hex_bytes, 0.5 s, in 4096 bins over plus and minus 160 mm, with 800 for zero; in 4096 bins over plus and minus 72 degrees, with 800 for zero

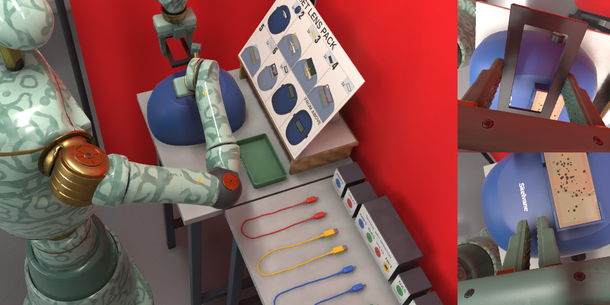R -62 1191 1056, -19 84 50, 94 0 35, 10. L -105 1175 1204, 1 100 1, 93 -1 36, 66. Base. Camera 2249, 3 81 58, 100 -4 0

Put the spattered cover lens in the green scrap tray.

8B994D79A804605805A538D872D7F28008008007D1800800800
